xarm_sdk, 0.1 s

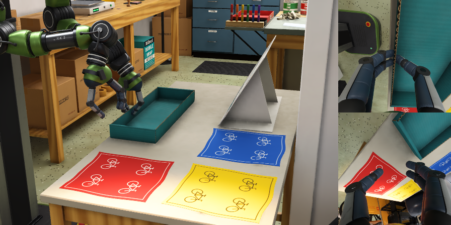R 480 -172 134, 32 5 -95, 57 79 23, 49, tips 0 -34 145, 12 32 147, -12 33 146. L 436 81 36, 0 0 -100, 100 -1 0, 0, tips 0 7 145, 12 -8 146, -12 -8 146. Base. Camera 1126 -1437 621, -32 89 -34, 94 33 -1
right.set_servo_cartesian([480.2, -171.6, 134.3, 166.5, 13.1, 141.4])
right.set_gripper_position(333)
right.move_thumb(0.0, -33.9, 145.3)
right.move_index(11.5, 32.4, 146.7)
right.move_middle(-11.5, 32.7, 146.5)
left.set_servo_cartesian([436.5, 80.8, 36.5, -179.8, 0.0, 89.2])
left.set_gripper_position(0)
left.move_thumb(0.0, 7.1, 144.6)
left.move_index(11.5, -8.2, 146.2)
left.move_middle(-11.5, -7.8, 146.1)
base.move(0.0, 0.0, 0.0)

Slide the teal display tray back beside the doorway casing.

right.set_servo_cartesian([479.2, -169.8, 135.4, 171.7, 12.6, 153.1])
right.set_gripper_position(334)
right.move_thumb(0.0, -34.2, 145.6)
right.move_index(11.5, 32.8, 146.8)
right.move_middle(-11.5, 33.1, 146.7)
left.set_servo_cartesian([447.7, 79.4, 36.9, -179.7, 0.0, 88.8])
left.move_thumb(0.0, -3.9, 138.8)
left.move_index(11.5, 1.3, 141.7)
left.move_middle(-11.5, 1.3, 142.9)
base.move(0.0, -0.1, 0.0)
